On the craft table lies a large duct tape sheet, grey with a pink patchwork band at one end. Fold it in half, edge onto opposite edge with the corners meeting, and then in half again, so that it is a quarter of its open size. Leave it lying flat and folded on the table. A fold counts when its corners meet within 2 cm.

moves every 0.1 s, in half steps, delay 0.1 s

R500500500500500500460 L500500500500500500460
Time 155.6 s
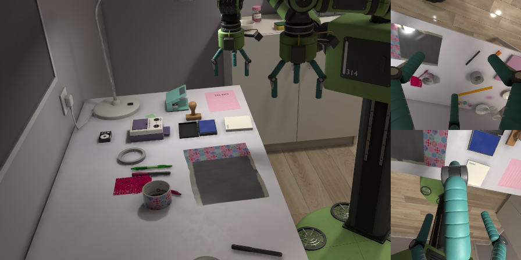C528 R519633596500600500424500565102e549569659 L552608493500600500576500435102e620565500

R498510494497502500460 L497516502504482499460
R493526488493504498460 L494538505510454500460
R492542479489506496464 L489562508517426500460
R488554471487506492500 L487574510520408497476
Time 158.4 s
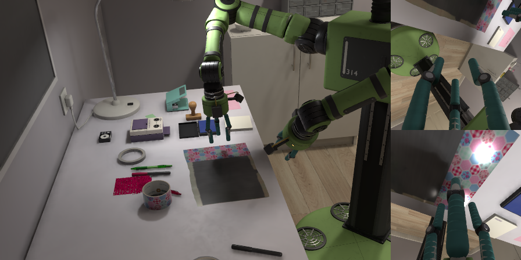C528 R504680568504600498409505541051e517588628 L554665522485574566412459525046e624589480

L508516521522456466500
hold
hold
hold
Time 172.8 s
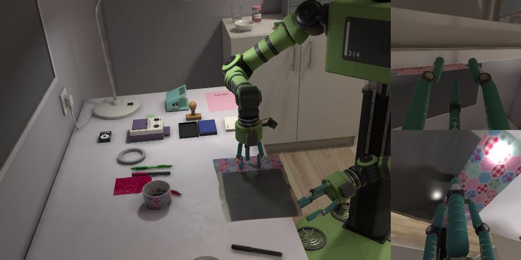C528 R528690546500600500410500544051e525638616 L559697492412526460548548426046e668653490

R500476500 L482500493
hold
hold
hold
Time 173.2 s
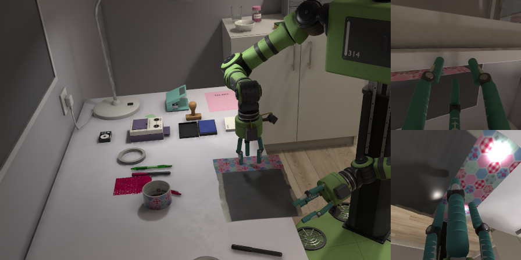C528 R528687546500600500410500544051e524638615 L557697491412526460548548426046e666653490

hold
R496494511489478506464 L500500500500500500460
R490488520477458512500 L500500500500500500460
R487486530468440517500 L500500500500500500460
R486486535463434520500 L501498502500500500477
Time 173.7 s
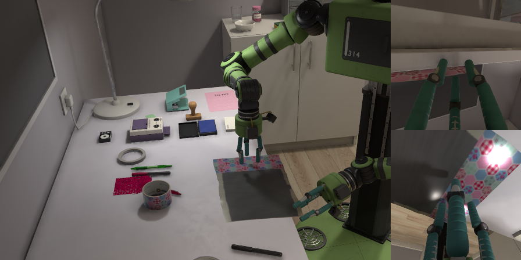C528 R527686547497600493406499533027e523635623 L557697491412526460548548426010e666653490

R486492535463430520500
R486498535463430520500 L500496500
R486504535463428520500
R488508534460428520500 L500494500
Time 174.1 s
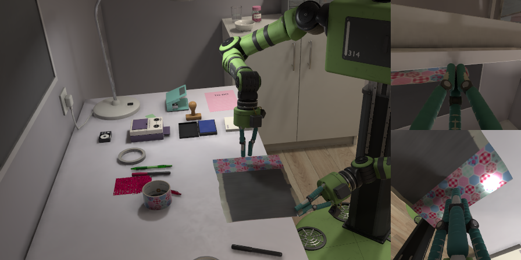C528 R525685553492596472400491498015e524623640 L557696491412526460548548426005e666653489

R490514533460428520500
R490518530462432519500
R492528523471450514500
R495534514
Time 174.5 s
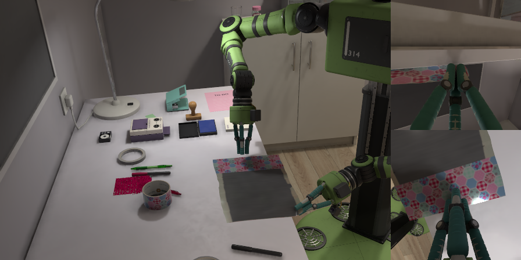C528 R523687558497587452409478465015e525609650 L557696491412526460548548426005e667653489

R499536506
R498530501
R500520500
hold
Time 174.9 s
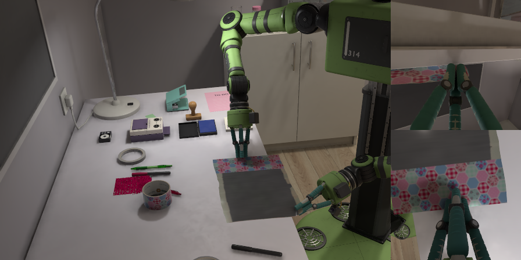C528 R523692559499584447413473459015e526610651 L557696491412526460548548426005e667653489

hold
hold
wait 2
L498476501479500498500
L499450506456500498500
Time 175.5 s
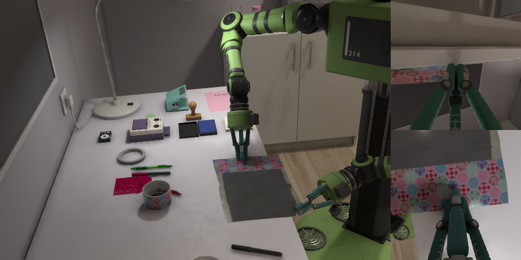C528 R523692559499584446413473459015e526610651 L557696491412526460548548426005e667653489

L497428512438502497500e488496494
L497420520429502498500e484496495
L496420525424502499500
L497422532423502500500
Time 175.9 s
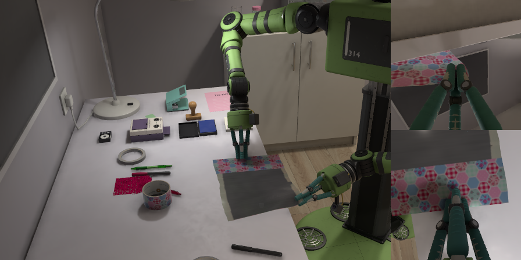C528 R523692559499584446413473459015e526610651 L557686493412514455547523415004e665653488

L497426540421504502500
L495428546421506504500
L496434551421508504500
L495438556421510504500e479494496
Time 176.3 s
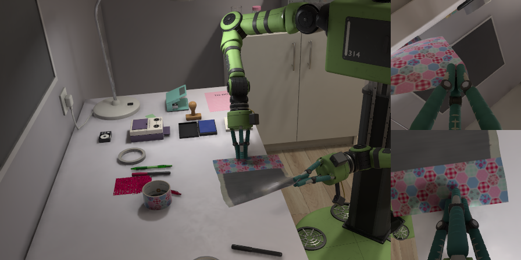C528 R523692559499584446413473459015e526610651 L556674499411494455545487412004e662653489

L494444562420512503500e477490492
L494448565420512503500e477488490
L494456569420514500500e480486487
L496462571420516500500
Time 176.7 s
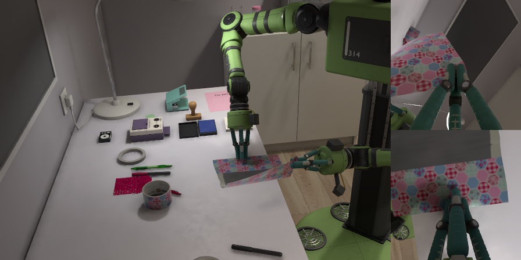C528 R523692559499584446413473459015e526610651 L556666508409476467541452422004e659652488

L494470575420518497500
L494476575420518497500
L493484578419520496500
L494490579420520493500
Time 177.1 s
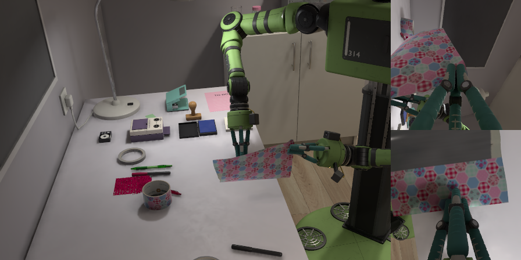C528 R523692559499584446413473459015e526610651 L555661519406467488534423446004e657649486

L494498579418520491500
L494506579420518490500e480472477
L493514578420518487500e477472480
L493520578420516487500
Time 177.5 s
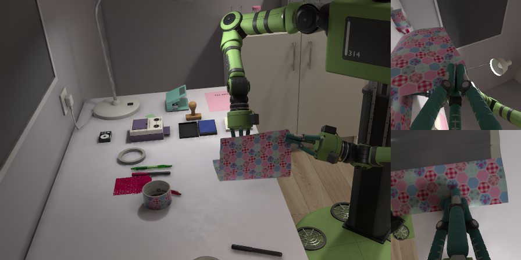C528 R523692559499584446413473459015e526610651 L555660531405470511527406480004e654645482

L495528576422516486500
L494534572421514484500
L494542569421512484500
R500504503 L496550565421510484500e470490500
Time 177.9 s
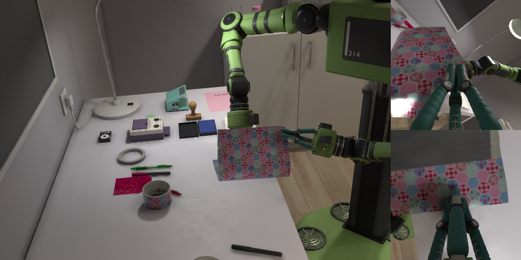C528 R523692559499584446413473459015e526610651 L554664543405485527520404518004e651643481

R498494514 L496558561422508483500e461490504
R496482531 L496564555424506485500e450488507
R483462560 L496570548424506485500
R472448579503502500500 L500576543423504488500
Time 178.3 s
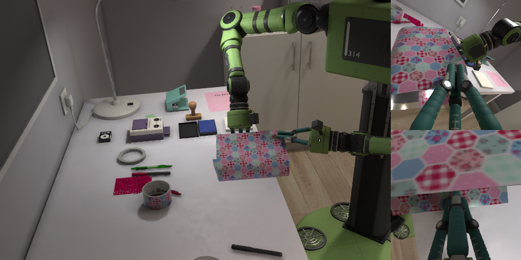C528 R522691561499585447413473459015e526605652 L553673552406505533515417554004e644641483

R468444567512510496500 L500580533423502488500
R467448540520520490500 L499582526427502490500
R471452512528530487500 L499568516444502492500
R474456502532534483500 L500550507
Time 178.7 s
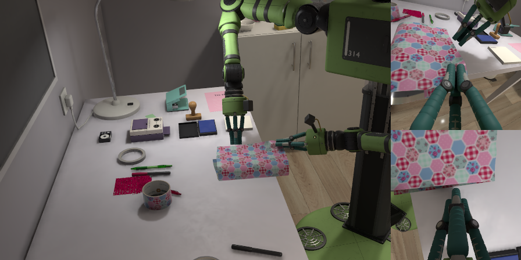C528 R518683570498588452410478463015e526591654 L553685557407522529512443582004e636641487

R476456498535536484500 L500528503
R479456498534534485500
R486468498524526489500
R492480499
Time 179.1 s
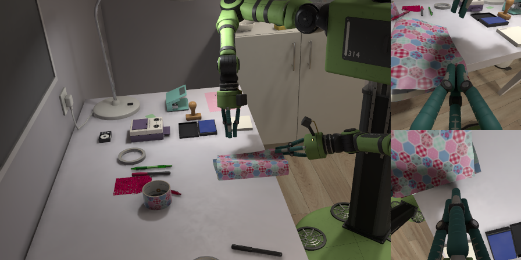C528 R514676570498595468403491477015e525597652 L553690558407526527511452587004e635642488

hold
hold
R500500500502500499500
hold
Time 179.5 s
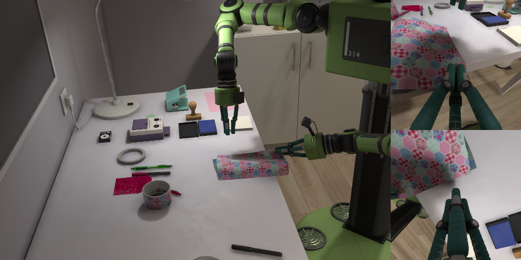C528 R513675570499596472402493482015e525598652 L553690558407526527511452587004e635642488

L500500500
hold
hold
R522506469508522497540 L498500501
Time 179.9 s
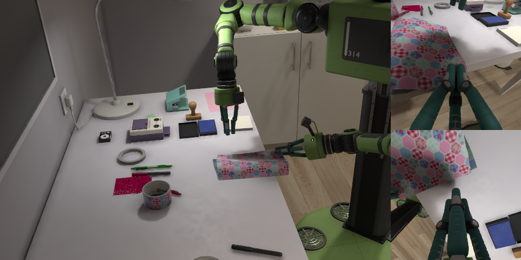C528 R513675570499596473402494481015e525599652 L553690558407526527511452587004e635642488

R545512436517544492540e485638434 L496500501
R563518408524564492540e482684386
R567522392528572491540 L493500500e490496503
R569528388530574493540
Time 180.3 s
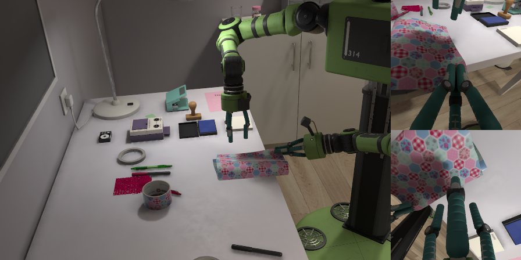C528 R521677560498598483400499507069e522621640 L552690558407526527511452587004e634642488

R567536390530572493533
R560552397525562494500
R550568407519548496500
R535576424512530496500
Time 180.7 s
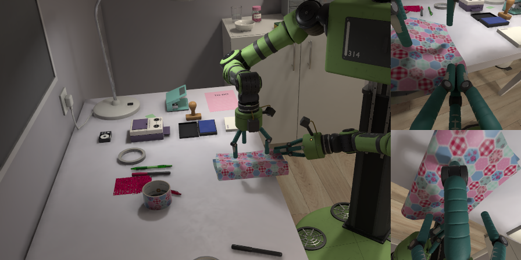C528 R530684544499600497409500541102e525639614 L552690558407526527511452587004e633641488

R521576442
R511564462
R505552476
R503534488
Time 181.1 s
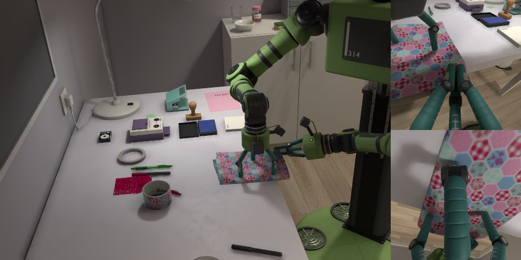C528 R532695536500600500412500547102e528644605 L552690558407526526511452587004e633641488

hold
hold
hold
R499506498
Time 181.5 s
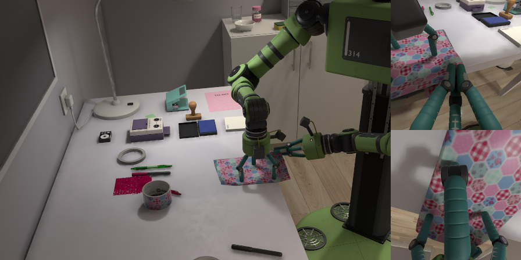C528 R532696535500600500412500547102e529645605 L552690557407526526511452587004e633641488

hold
L501500504500500500512
hold
hold
hold
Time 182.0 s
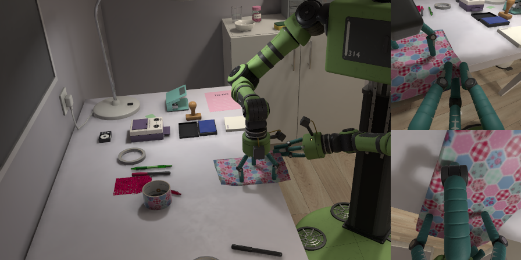C528 R532696535500600500412500547102e529645605 L552690558407526526511452587016e633642489

L500500497
L509496496
L524492492
L548486484
R500502500 L569482478504500499500e572504466
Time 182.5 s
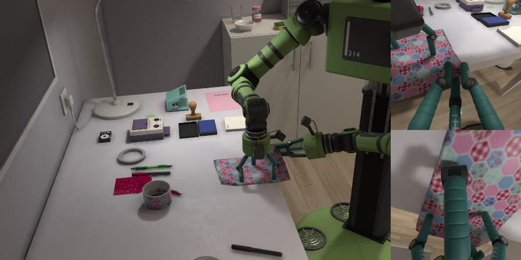C528 R532696535500600500412500547102e529645605 L554689558407526526511452587016e635641487

R500486500 L574484472521500502500
R496470498 L570490467539500506500
R471458494 L562498463554500509500
R444460489 L560504463563500510500
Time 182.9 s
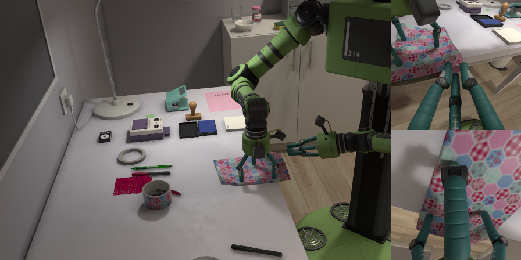C528 R532694535500600500412500547102e528644605 L565687553407522528511443581016e650643482

R419478486501498502500 L560508463566500511500e580512493
R414502485 L557510462567498510500e556508498
R433524488 L542508463568498511500
R460538493 L527508462570498513500
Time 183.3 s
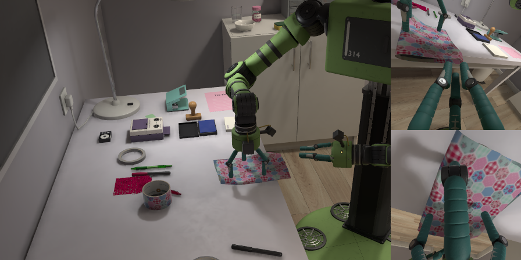C528 R521691533500600500411500546102e526640602 L573688547406507532514420558016e661645481

R483538498 L515506464571496514500
R494532499 L508506464571494514500
L505506464571492514500
R500512500 L504506462571492514500
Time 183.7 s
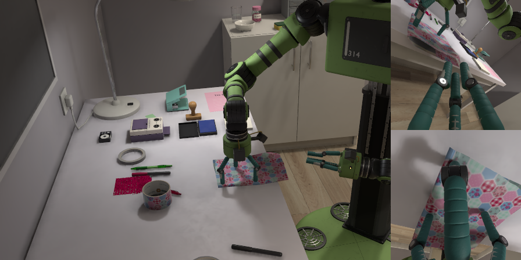C528 R517696532499600500411499546102e526641602 L576689541405489529519405526016e660648484

R501498502 L503508460571490514500
R501480502502498499500 L503506460570488513500
R505462506502486499500 L503506460571486512500
R508448511502472499500 L504504462571484512500
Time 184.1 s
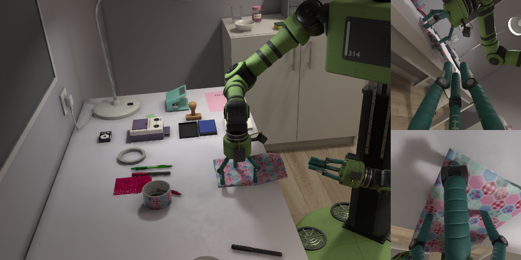C528 R518695532499600500411499545102e526641602 L576690535405474517525404491016e660653490

R518446521502460499500 L505504464572484509500
R524450529500454500500 L505506464572484509500
R533460538500450500500 L502504463570482507500e501522532
R535470544500450500500 L502504463572482506500
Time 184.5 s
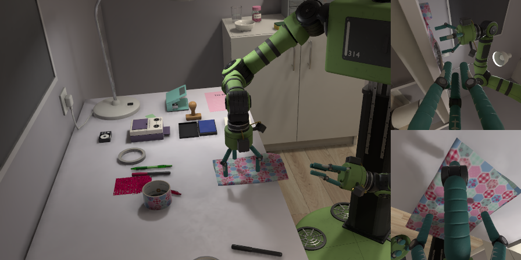C528 R520687535499600500404499527102e523638606 L577690530406466498531415458016e661658496

R542478549502450499500 L502504463571482504500
R539484548502454499500 L504504465570484503500
R530490537502466499500 L502502473551488502500
R518496521502480499500 L502502483
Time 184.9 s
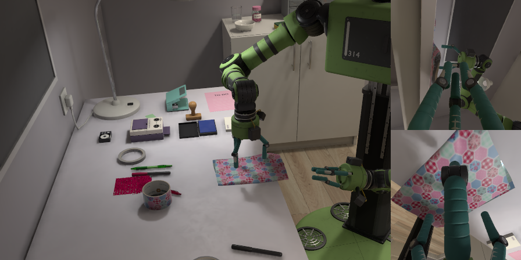C528 R526683542499600500400499501102e522635612 L577691524407469478537436433016e662660498

hold
hold
hold
hold
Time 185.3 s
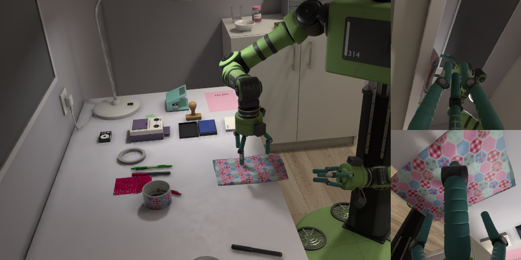C528 R528683544499600500400499495102e522635613 L577691523408471473539442429016e663660499

R499514496500498500460 L502500489520496500540
R497530490500498500460 L502500479543492500540
R498544487500498500461 L503500468560490500540
R498548487500498500500 L502502463567488500522
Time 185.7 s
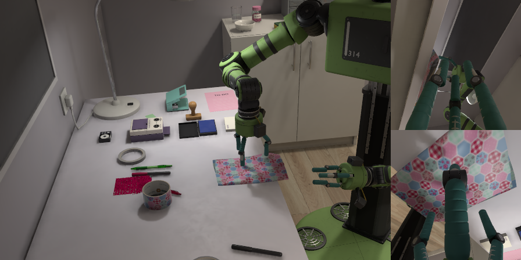C528 R528685543500600500400500495072e523636612 L577691521409475468540450423052e664660498

R499544488 L503502460569490498500
R501538494 L503500460570490497500e523484478
R499530498 L503500460570492497500e524480472
R499522498 L504498462567494500500e523478470
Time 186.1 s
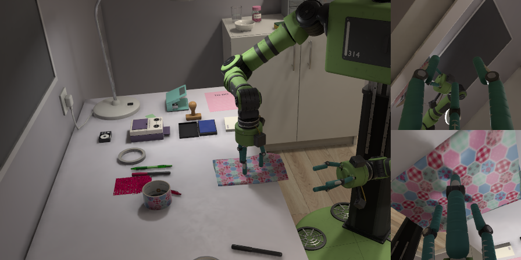C528 R527692542500600500400500494062e524638611 L578691515410490457545480413062e668658495

L502500473550496500500
hold
hold
hold
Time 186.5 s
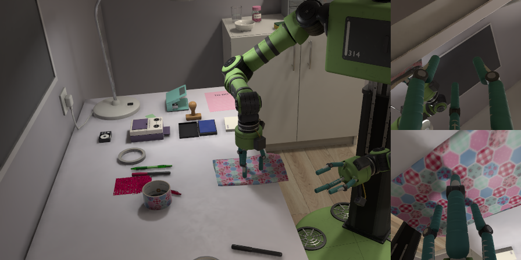C528 R527694542500600500400500494062e524639611 L578691511411502454546503411062e670656493

hold
hold
hold
R505504486500478500500 L500500487520498500500
R510504473500456500500 L502500473540498500500
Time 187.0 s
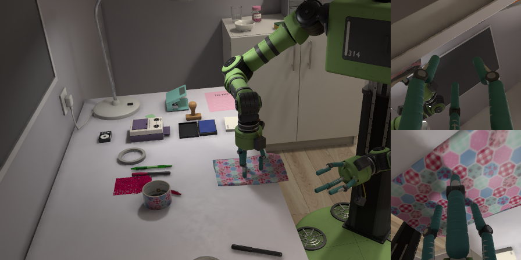C528 R527694541500600500400500492062e524639611 L578691511412503454547505412062e670656492

R514504459500438500500 L501500462557498500500
R517504452500428500500 L503502458564498499500
R517504450500426500500 L503502458567500502500
R517504450500424500500 L503500460564500502500e530458460
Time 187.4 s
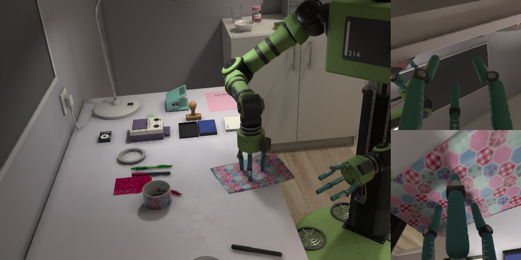C528 R529694535500600500409500460062e524638605 L578691505412518456548531418062e675651488

R517504450500424500500 L503498470547500502500
R517504450500424500500 L501500482528500501500
R517504450500424500500
R516504451500424500500 L498502497
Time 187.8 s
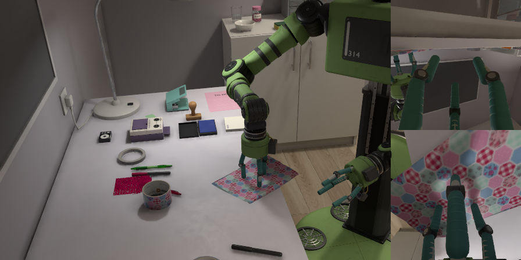C528 R532694528500600500431500428062e524638597 L579691501412526460547548426062e678647484

R518504451500424500500 L489504496
R518504451500424500500 L478510491
R517504450500424500500 L469512488
R517504450500424500500 L463514488
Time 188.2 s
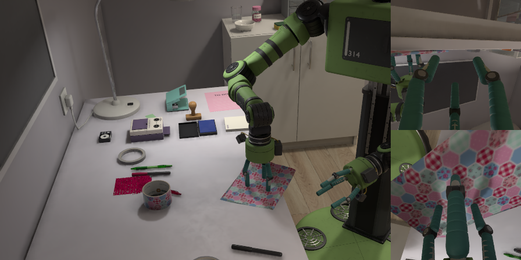C528 R534694520500600500464500407062e525636590 L576692500412526461547548426062e676648484

R517504450500424500500 L463514488
R515504454500426500500 L463516488
R512504466500446500500 L464516489
R507504480500466500500 L462516486
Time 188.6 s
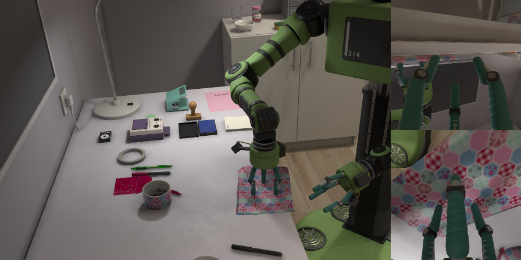C528 R536694513500600500501500400062e526634582 L571694499412526461547548426062e672649485

R504498492 L451510482e458502501
R502492496 L439506476e452498499
R502478499 L437502472e450496497
R500462497 L444502475e456496498
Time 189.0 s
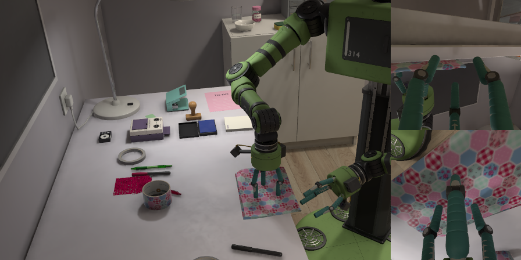C528 R537693512500600500508500400062e526633581 L562696495412526460547548426062e666649485

R500444500 L458500481
R500438500 L470498487
R500450500 L483500490
hold
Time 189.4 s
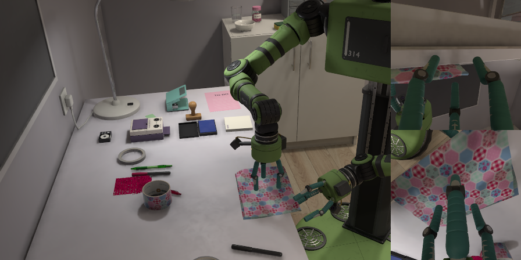C528 R537685512500600500508500400062e525630581 L557696493412526461547548426062e661649485

hold
hold
hold
hold
R496496515491520494460 L500500500500500500460
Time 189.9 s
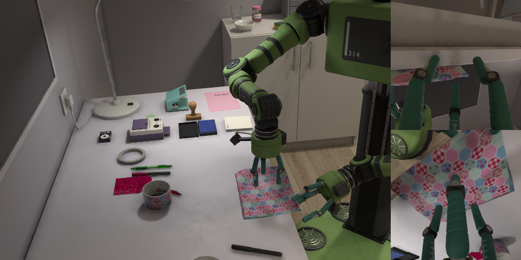C528 R537683512500600500508500400062e524630581 L556696493412526461547548426062e661649485

R493492530482542489460 L500500500500500500460
R486492545472560483460 L501500502500500500460
R484492552468566481477 L500500503500500500464
R484496552467568480500 L500498503
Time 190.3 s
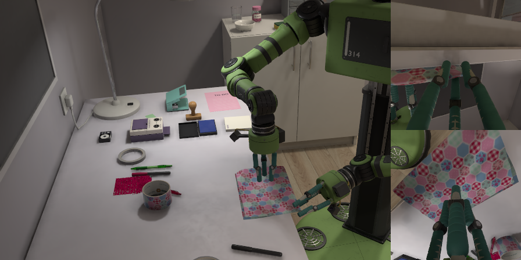C528 R536682516504599490487491401016e522632593 L556696493412526461547548426014e661649485

R484498552467568480500 L500496500
R484502552469568478500 L500494500
R484504552469570478500
R483508550469570478500 L500496500
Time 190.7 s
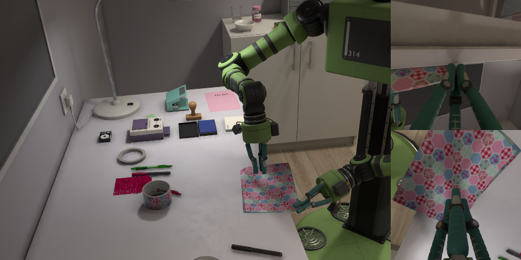C528 R533682524507595471452478415015e521634613 L556695493412526461547548426005e661649485

R483510550467570480500e511482622
R482514549467568480500
R483518548468566481500
R489536536476548485500
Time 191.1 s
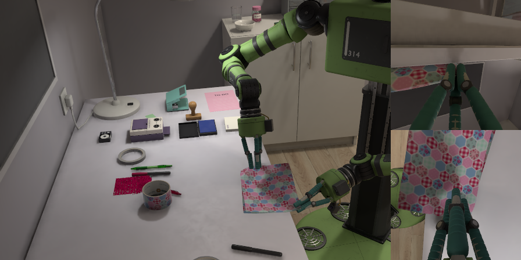C528 R531684532503588453422472443015e524631630 L556695493412526461547548426005e661649485

R494552522
R497554510
R498544504
hold
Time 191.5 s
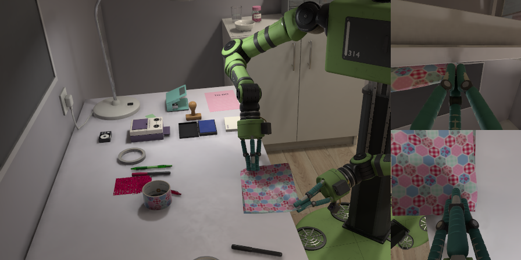C528 R529690535499584446413472459015e526632635 L556695493412526461547548426005e661649485

hold
R500506500
hold
hold
